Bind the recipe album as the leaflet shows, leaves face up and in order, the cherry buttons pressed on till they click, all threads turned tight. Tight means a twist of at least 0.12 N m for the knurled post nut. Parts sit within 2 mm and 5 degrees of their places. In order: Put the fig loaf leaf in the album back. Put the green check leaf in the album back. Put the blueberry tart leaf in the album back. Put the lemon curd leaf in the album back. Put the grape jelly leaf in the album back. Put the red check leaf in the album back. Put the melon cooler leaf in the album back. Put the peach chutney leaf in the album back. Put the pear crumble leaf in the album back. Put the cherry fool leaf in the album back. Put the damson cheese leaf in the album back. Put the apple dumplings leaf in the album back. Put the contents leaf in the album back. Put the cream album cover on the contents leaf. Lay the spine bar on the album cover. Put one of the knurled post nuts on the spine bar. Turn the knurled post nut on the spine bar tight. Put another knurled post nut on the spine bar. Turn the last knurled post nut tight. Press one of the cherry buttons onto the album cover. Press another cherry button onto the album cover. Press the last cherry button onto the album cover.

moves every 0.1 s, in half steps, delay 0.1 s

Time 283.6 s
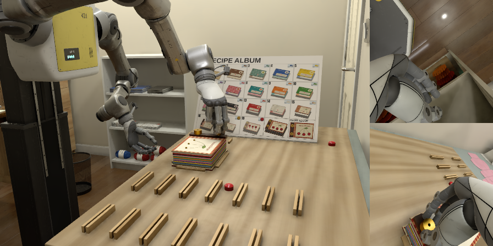C514 R519566489500600500523500403015t516536634i527567635m506566635r489547560e464462463 L460609587587534466532406488014t516464634i525434636m506434635r489433631e421547679

Rt499504499i499498499m500498499
R498498499500492500500t500499500i500501500m500501500
R498498499500454500500e490486480
R498498499500414500500t500499500i500501500m500501500
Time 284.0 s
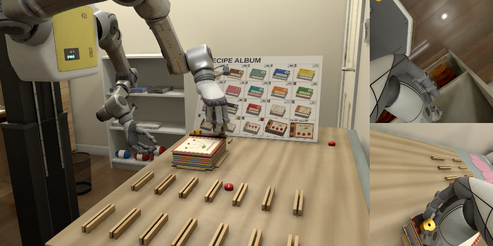C514 R520566489500600500528500404018t516534634i527568635m506567635r489547560e464462463 L460609587587534466532406488014t516464634i525434636m506434635r489433631e421547679

R497498497500390500500i500501500m500501500e464474431
R498498499502386499500t500497500i500503500m500503500
R496498499502386501500t500497499m500503499e451492416
R496498499502386501500t500497499m500502500e444516406
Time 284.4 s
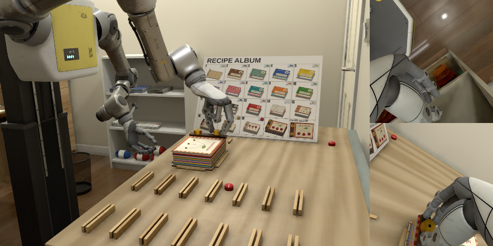C514 R520566489500600499580499440021t515532634i527570635m506569635r489547560e457458451 L460609587587534466532406488014t516464634i525434636m506434635r489433631e421547679

R495498497502384499500t500498500m500502500r500498504
R496498495504384499500m501501501r500497507
R496498495504386499500t500499501i499501501r500497507
R499496498504386499500m501501500r500499506
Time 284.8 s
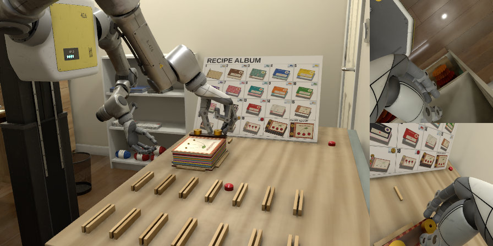C514 R519566489500600498597501526027t515529634i527572635m506572635r489544565e447459436 L460609587587534466532406488014t516464634i525434636m506434635r489433631e421547679

R499498498504386501500i499501500r500500504
R499498498502386501500r500500503e524518524
R499496498502386501500
R497498497501386502500e541558540
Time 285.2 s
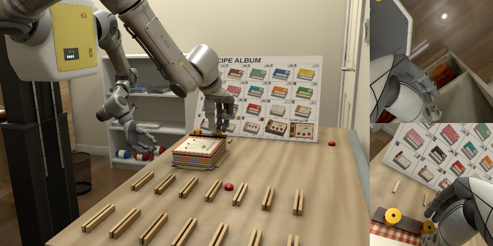C514 R519566489501600499548500588028t515528634i526573635m507573635r489544571e448460436 L460609587587534466532406488014t516464634i525434636m506434635r489433631e421547679

R498498499501386502500e545580547
R497500497499386502500
R498500499499386502500e555586584
R498498501499386502500
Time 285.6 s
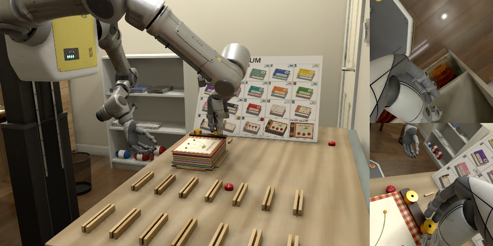C514 R519566489501600500470501596028t515528634i525573635m507573635r489544571e456473445 L460609587587534466532406488014t516464634i525434636m506434635r489433631e421547679

R498500501499386502500
R498496501497394503500
R497496503497430503500
hold
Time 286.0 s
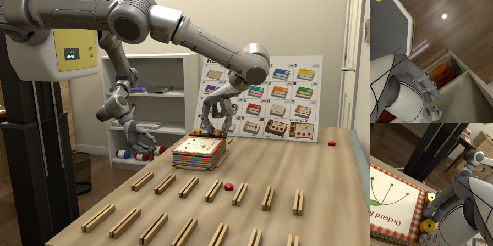C514 R520566489501600501413500550028t515528634i526573635m507573635r489544571e465485465 L460609587587534466532406488014t516464634i525434636m506434635r489433631e421547679

hold
hold
Rt500502500i500499500m500499500
Rt501505500i500496500m500496500
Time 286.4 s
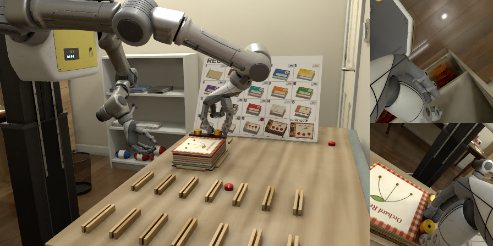C514 R520566489500600500411500545028t515528634i525573635m507573635r489544571e466486469 L460609587587534466532406488014t516464634i525434636m506434635r489433631e421547679

Rm500496500
R496498499500508500500t501504500i500496500m500496500
R496498499500546500500t500499500i500496500m500496500
R495498497500586500500t501507498i500498499m500498499
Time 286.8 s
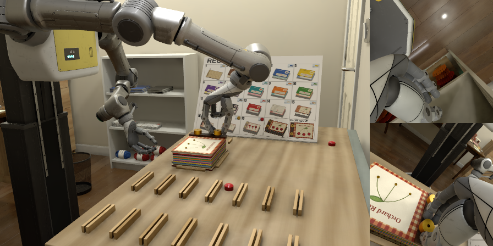C514 R520566489500600499413500549020t515532635i526568635m507568635r489544571e466486469 L460609587587534466532406488014t516464634i525434636m506434635r489433631e421547679

R494498495501608498500t502517495i499494498m500495497r500500497
R494496495501614498500t503527491i498491497m499491496
R493496498504616499500t503527490i498489497m499490496r500500497
R492496500504614499500t502526490i498488496m499489496r500500497
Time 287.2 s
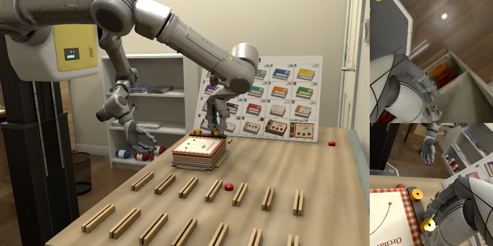C514 R520567489500600498460502591017t516534634i525567635m507567634r489544569e459480450 L460609587587534466532406488014t516464634i525434636m506434635r489433631e421547679

R492494502503614497500t502526491i498487496r500500497
R492496502501614498500t502524491i499488496r500500497
R493496504501614498500t502523491i499489496m500491496r500501497
R495496504501612498500t501521493i499490497m500492497r500501497
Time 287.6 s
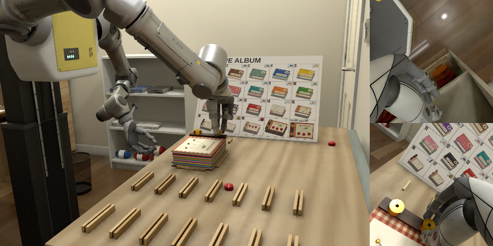C514 R520566488499600499547502588016t516534634i526567635m506566634r489544565e447470433 L460609587587534466532406488014t516464634i525434636m506434635r489433631e421547679

R495496506501604498500t501519493i498492497m500493497r500501497
R495496506501594498500t501518494
R495496506499586498500t501517495i499493498r500501498
R497494503499582498500t500518494m500494497e532452568
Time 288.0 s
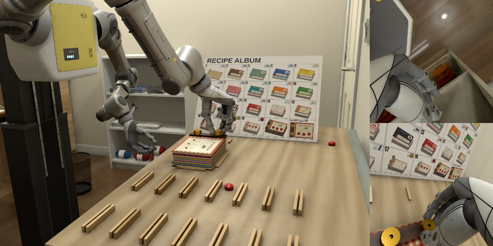C514 R519566489500600500590500543016t516534634i525567635m506566634r489545561e448455438 L460609587587534466532406488014t516464634i525434636m506434635r489433631e421547679

R497494503499580498500t501519494i499492498m500493497r499502499e528478552
R497496503498580499500t500519494e523500535
R497496503498586501500t500518494e524526524
R499496502498592501500t500518494e523550514
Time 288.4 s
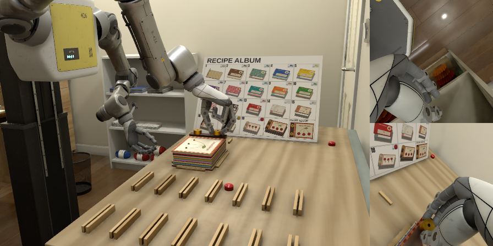C514 R519566489500600501599500487016t516534634i525567635m506566634r489547560e453450448 L460609587587534466532406488014t516465634i525434636m506434635r489433631e421547679

R499496502498600501500t500517494m500494497e532556530
R499496502496608501500t500517495
R499496502496612501500t500517495m500494498
R497496505498606501500t500517495e538526574
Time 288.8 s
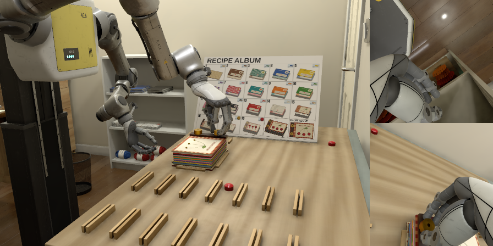C514 R519566489500600501560501420016t516534634i525567635m506566634r488547560e459459453 L460609587587534466532406488014t516464634i525434636m506434635r489433631e421547679

R497496503498570501500t500517495
Rt499516495
Rt499515495
Rt499514495i499492497m500494497
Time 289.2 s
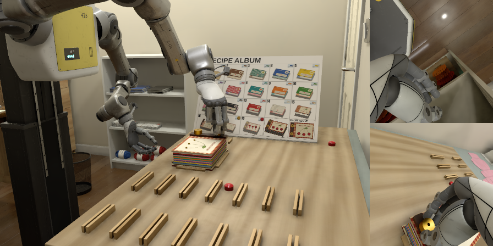C514 R519566489500600500524500403016t516535634i526568635m506566635r488547560e464463462 L460609587587534466532406488014t516464634i525434636m506434635r489433631e421547679

Rt499514496
Rt499513496m500495498
Rt499515495i498491497m500494497
R498494501t499517494m500493497
Rt499517494i498490497
Rt499517494
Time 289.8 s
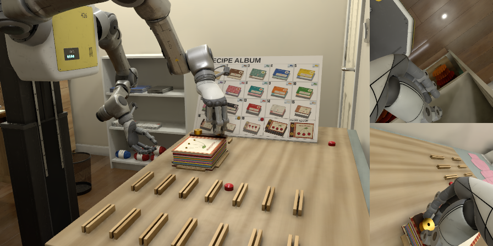C514 R519566489500600500524500403016t516535634i525568635m506566634r488547560e464463463 L460609587587534466532406488014t516464634i525434636m506434635r489433631e421547679

Rt499518494m500492497
Rt499518494
Rt499509497i499495498m500496498
R500496500t500499500i500499500m500499500
R500496500500476500500i500501500m500501500
R500496500500434500500
R498496499500400500500t500500499i500501500m500501500e467476437
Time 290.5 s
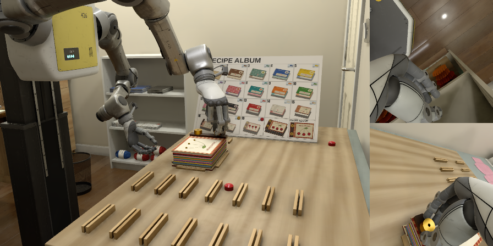C514 R520566489500600499535500406020t516533634i526569635m507568635r488547560e463462462 L460609587587534466532406488014t516464634i525434636m506434635r489433631e421547679

R495498497502388499500t500499500i500501500m500500499
R493500498502386499500t499497500i500503500m500502499e454488420
R493500498502386499500t499497500i500502500m500502499
R495500497502386501500e449500423
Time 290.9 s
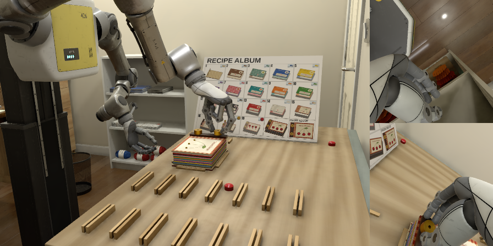C514 R520566490500600498591500458024t515531634i526571635m507570634r488547560e456458448 L460609587587534466532406488014t516464634i525434636m506434635r489433631e421547679

R494500495504386501500t500498500r500498504
R496500495504386501500i500501500m500501501r500499505
R496500495504386499500m500501501r500499506
R497500497502386501500r501499506
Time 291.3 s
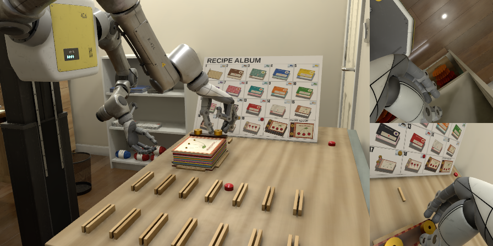C514 R520566489500600498593501536027t515529634i526572635m507572635r488546564e447458436 L460609587587534466532406488014t516464634i525434636m506434635r489433631e421547679

R497500497502386501500e513520511
R498498499502388501500r500498504
R497500497502386501500
R498498499502386501500r500499502e544568545
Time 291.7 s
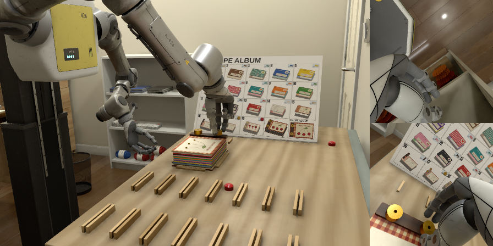C514 R520566489501600499539501592028t515529634i526573635m507572635r489544570e449461437 L460609587587534466532406488014t516464634i525434636m506434635r489433631e421547679

R498500499501386504500e548586557
R497502497499388504500m500501500e553590574
R498500499499388502500
R498500501499388502500e553580610
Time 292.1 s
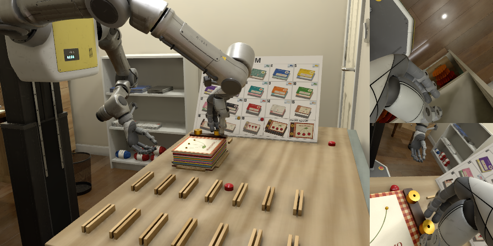C514 R520566489501600500461500592028t515529634i526573635m507573635r489543571e458475447 L460609587587534466532406488014t516464634i525434636m506434635r489433631e421547679

R499498502497386503500
R497500503497412503500
R495498504497452503500
hold
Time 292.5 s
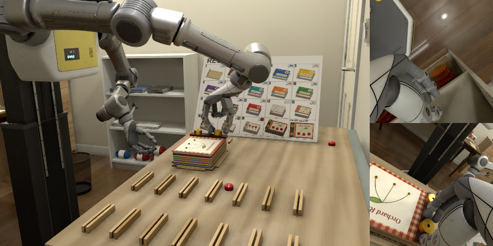C514 R520566489500600501412500547028t515529634i526573635m507573635r489543571e466487467 L460609587587534466532406488014t516464634i525434636m506434635r489433631e421547679

hold
hold
hold
hold
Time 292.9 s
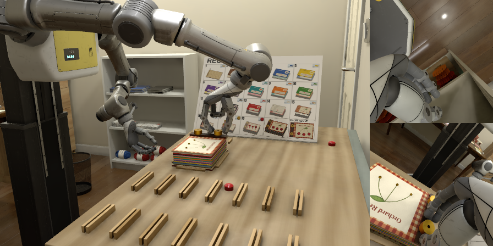C514 R520566489500600500410500544028t515529634i526573635m507573635r489543571e467488469 L460609587587534466532406488014t516464634i525434636m506434635r489433631e421547679

R496500501
hold
hold
hold
Rt500502500i500497500m500497500
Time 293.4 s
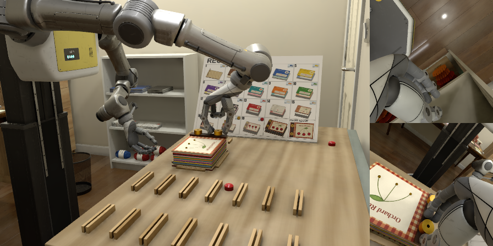C514 R520566489499600499410500544028t515529634i526573635m507573635r489543571e467488470 L460609587587534466532406488014t516464634i525434636m506434635r489433631e421547679

Rt501504500i500495500m500495500
R496498499500502500500
R496498499500510500500t500500501i500495500m500495500
R496498499501546498500t500503499i500499499m500499499
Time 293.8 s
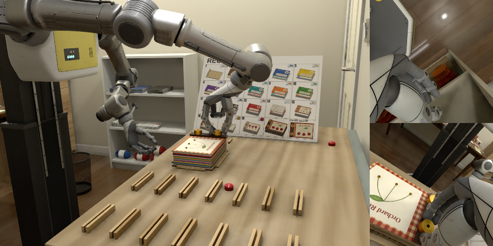C514 R520566489499600499411500545022t515531634i526569635m507569635r489543571e467488470 L460609587587534466532406488014t516464634i525434636m506434635r489433631e421547679

R495498497501584498500t501513496i499495498m500495497r500501497
R494498495502608499500t502523492i498491497m500492496r500500497
R493498498502614499500t503529489i498487495m500489495r500500497e449458388
R494496500502614499500t503528489i498486495m499489495r500500497
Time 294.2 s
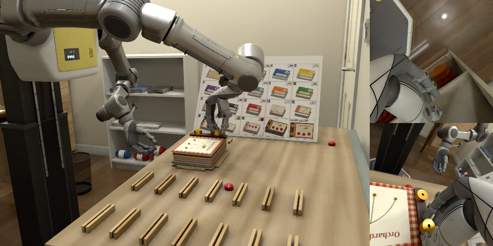C514 R520567489500600499442501582016t516533633i525566635m507565633r489544569e462483455 L460609587587534465532406488014t516464634i525434636m506434635r489433631e421547679

R494496500501614498500t503529489i498485495m499488495r500500497
R494496502503614497500t503529488i497486495r500500497
R492496502503614497500t502528489i497487495r500501497
R492496502502614499500t502526490i497488496m500491496r500501497
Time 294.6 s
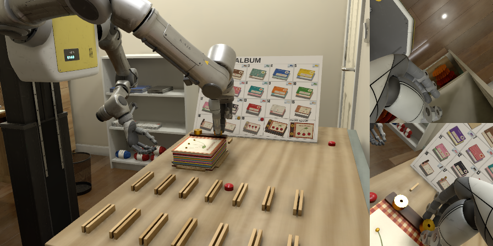C514 R520567489500600499529501596014t516534633i526565634m506564633r489544565e450473436 L460609587587534466532406488014t516464634i525434636m506434635r489433631e421547679

R493496504502612499500t501523491i498489496m500492496r500501497
R495496506501604498500t501521493m501492497r500501497
R495496506501594498500t501520493i498490496m501493497
R495496506500586500500t500519494i498490497r500501499
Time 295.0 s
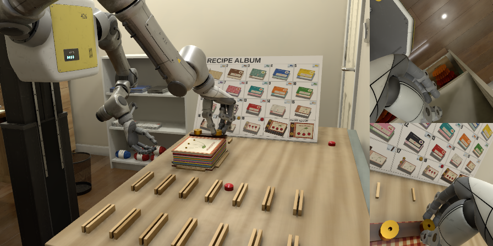C514 R520566489500600500587500550015t516534633i526566635m506564634r489545561e447459435 L460609587587534466532406488014t516464634i525434636m506434635r489433631e421547679

R495496506500582500500t500518494i498491497m500494497r500501499e533456563
R498496507498580501500t500518494e528484548
R495496506498580501500t500518494i499492497e523508531
R497496505498584499500t500518494e523532522
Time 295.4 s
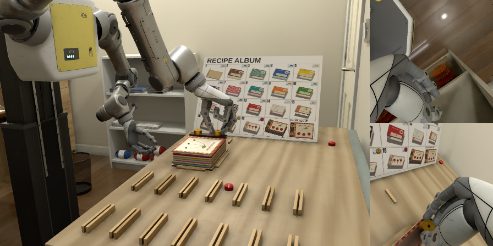C514 R520566489500600501600500494015t516534633i525566635m506565634r489546560e452451446 L460609587587534466532406488014t516464634i525434636m506434635r489433631e421547679

R497496505498590501500t500518494i498491497m500493497e526540526
R497496505498600501500t500519494
R497496505498608501500t500519494
R499496504498612501500t500519494i498490497e545524583
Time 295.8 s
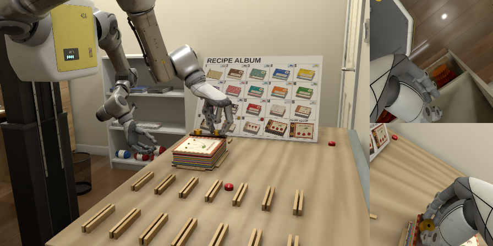C514 R520566489500600501575500433015t516534633i526566635m506565634r489546560e457457451 L460609587587534466532406488014t516464634i525434636m506434635r489433631e421547679

R499496504498606501500t500518494
R497496505498570501500t500518494
Rt499517494
Rt499516494
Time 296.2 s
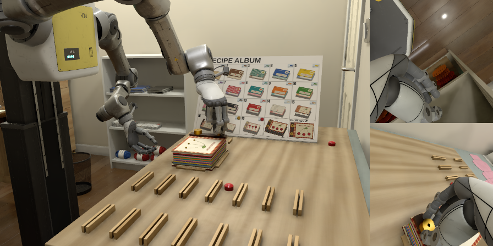C514 R519566489500600500524500403015t516535633i526567635m506565634r489546560e464461463 L460609587587534466532406488014t516464634i525434636m506434635r489433631e421547679

R499496502500500500500t499516495
Rt499515495
Rt499515495
R498498501t498515495
Rt498515495
Rt498515495
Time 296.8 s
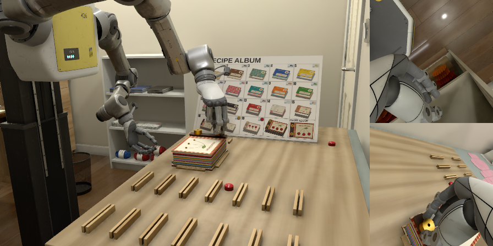C514 R519566489500600500523500403015t516535633i526567635m506565634r489546560e464462464 L460609587587534466532406488014t516464634i525434636m506434635r489433631e421547679

Rt498515495
Rt498513496i498491497m500493497
Rt499506499i499496499m500497499
R499496502500496500500t500499500i500501500m500501500
R499496502500464500500
R498498501500420500500m500501500
R498498499502394499500t500499500i500501500e466476433
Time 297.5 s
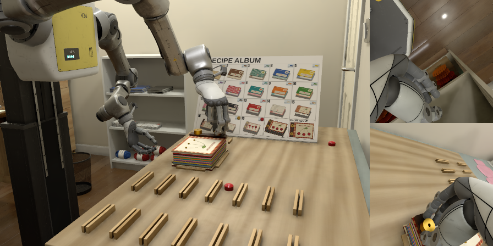C514 R520566489500600499539499408019t516533634i526569636m506568635r489546560e463461463 L460609587587534466532406488014t516464634i525434636m506434635r489433631e421547679

R496498499502386499500t500498500i500502500m500501500
R496498501502386499500t499496500i500503500m500503500
R496500501502386499500t500497500m500502499e443516402
R495500497502386499500t500499500
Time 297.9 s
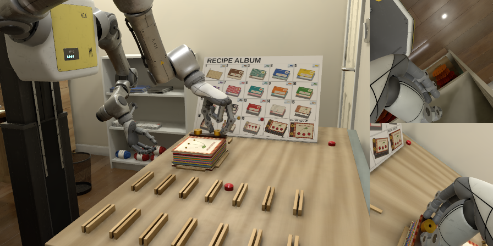C514 R520566490500600499593500463024t515530634i526571635m506570635r489546560e456457448 L460609587587534466532406488014t516464634i525434636m506434635r489433631e421547679

R496500495504386499500
R496498495504386501500
R497498497504386501500i500501500m501501501r500499503
R499496498502386501500t500499500r500499506
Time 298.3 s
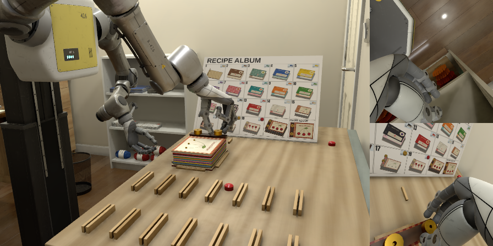C514 R519566489500600499595501532025t515530633i526572635m506571634r489546560e446460435 L460609587587534466532406488014t516464634i525434636m506434635r489433631e421547679

R499496498502386501500m501502501r500499507e520518519
R499496498502386501500t500498501r500499506
R499500496502388501500r500499505
R500498500502386501500r500499503e545576547
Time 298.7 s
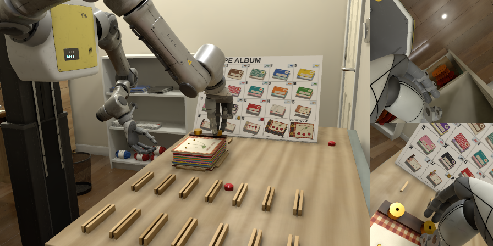C514 R519566489501600499533501594028t515529634i526573635m507573635r489544568e449462437 L460609587587534466532406488014t516464634i525434636m506434635r489433631e421547679

R500498500501386502500r500499502
R499502496499388502500e555582584
R501498502499388502500e552582600
R499498502499388502500
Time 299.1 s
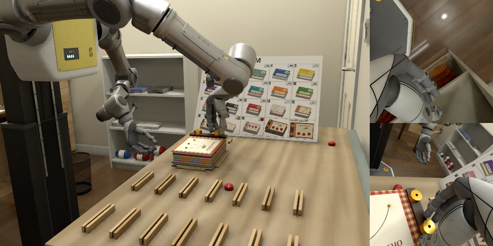C514 R520566489501600500464500593028t515528634i526573635m507573635r489543571e459476449 L460609587587534466532406488014t516465634i525434636m506434635r489433631e421547679

R499498502497390503500
R497498505497422503500
R497496505
R496496499498492501500
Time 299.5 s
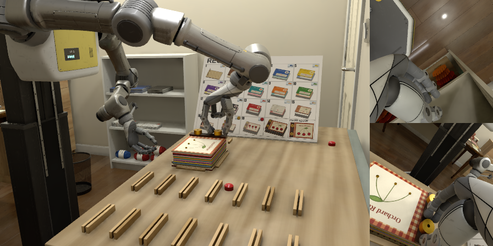C514 R520566489500600500411500545028t515528634i526573635m507573635r489543571e466487468 L460609587587534466532406488014t516464634i525434636m506434635r489433631e421547679

hold
hold
Rt500502500i500499500m500499500
R496498501500502500500t501505500i500495500m500496500
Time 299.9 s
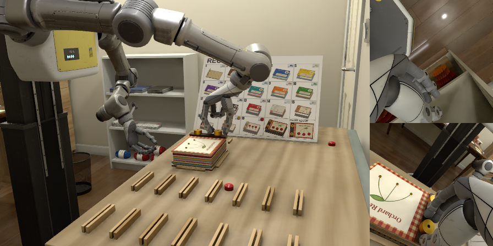C514 R520566489500600500410500544028t515528634i526573635m507573635r489543571e467487469 L460609587587534466532406488014t516464634i525434636m506434635r489433631e421547679

Rt501506500i500495500
R496498499500508500500t501505500i500494500m500495500
R496498499500546500500t500502499i500499500m499500500
R495500497499586498500t501509498i499497499m500498499r500500499
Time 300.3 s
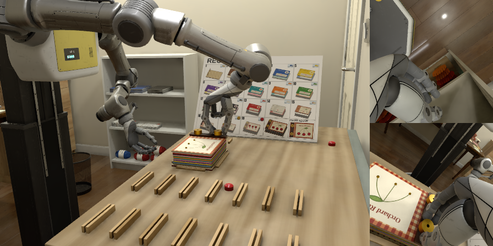C514 R520566489500600499413500549020t515531635i526567636m507568635r489543571e467487469 L460609587587534466532406488014t516464634i525434636m506434635r489433631e421547679

R494498495501608498500t502517495i498494498m500495498r500500497
R493496498501612498500t502522492i498490496m500492496
R494496500504614499500t502521493r500500497
R494494502504614499500t502521493i499489497m499492497r500500497
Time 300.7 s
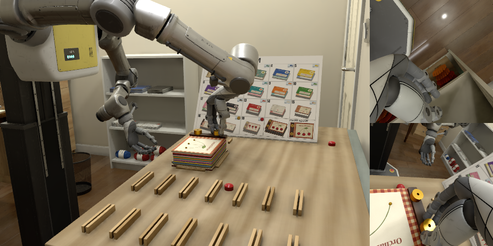C514 R520567489500600498469502595016t516534634i525566635m507566634r489543568e459480450 L460609587587534466532406488014t516464634i525434636m506434635r489433631e421547679

R494494502503614497500t502523492r500500497
R494494502501616498500t502523492i498489497m500492497r500501497
R494494502501616498500t502522493i498490497r500501497
R495496504501612498500t501519494i498491497m500494498r500501497
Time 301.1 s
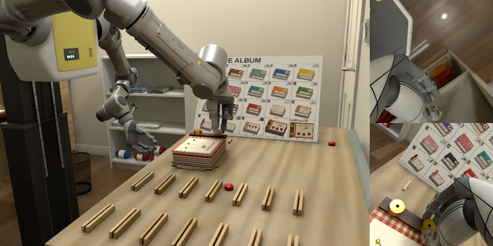C514 R520567489499600498538502593015t516534634i526566635m506566634r489544565e448471434 L460609587587534466532406488014t516464634i525434636m506434635r489433631e421547679

R495496506501604498500t501517495i498492497m500494498r500501497
R495496506501594498500t501515495i498493497m500495498
R497496505501586498500t500514496i498494498m500496498r500501499
R497494505499582498500t500513496i499494498r500502499e533450570
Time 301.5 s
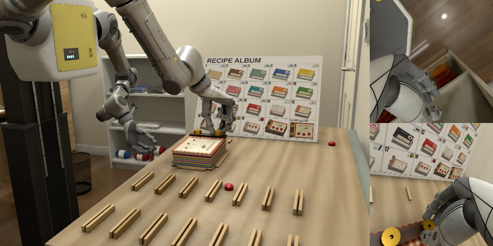C514 R519567489500600500593500536016t516534634i526566635m506566634r489545561e448455438 L460609587587534466532406488014t516464634i525434636m506434635r489433631e421547679

R497494505498580499500t500513496e529474558
R497494503498580501500t500513496e524498541
R497496503498586501500t500513496e521520523
R499496504498592499500t500513496e523548514
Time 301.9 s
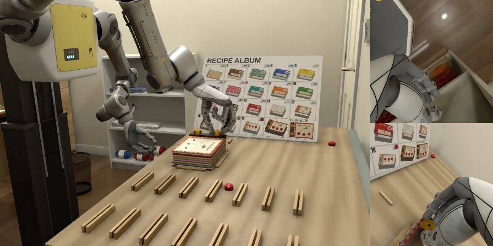C514 R519566489500600501598500480016t516534634i526566635m506566634r489547560e453450448 L460609587587534466532406488014t516464634i525434636m506434635r489433631e421547679

R497496503496602501500t500514496e532554530
R499496502498608501500t500514496i498493498m500495498
R499496502498612501500t500514496e543528577
R497496503496606501500t500514496
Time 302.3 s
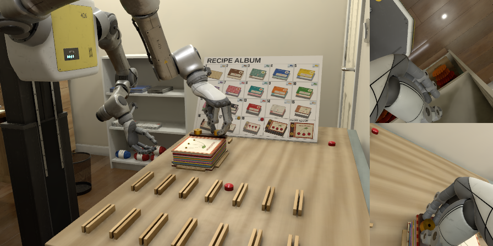C514 R520567489500600501560501420016t516535634i526566635m506566634r489547560e459459454 L460609587587534466532406488014t516464634i525434636m506434635r489433631e421547679

R497496503496570501500t499514496
Rt499513496
R496496501t499511496
Rt499511497
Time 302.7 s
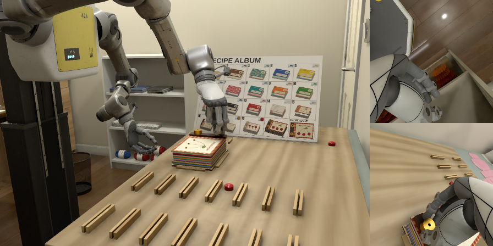C514 R520566489500600500524500403015t516535634i526567636m506567634r489547560e464462463 L460609587587534466532406488014t516464634i525434636m506434635r489433631e421547679

Rt499506498i499494498m500496499
Rt500502500i500498500m500499500
R498496501500492500500t500499500i500501500m500501500
R498496499500456500500
R498498499500414500500t500499500e475476449
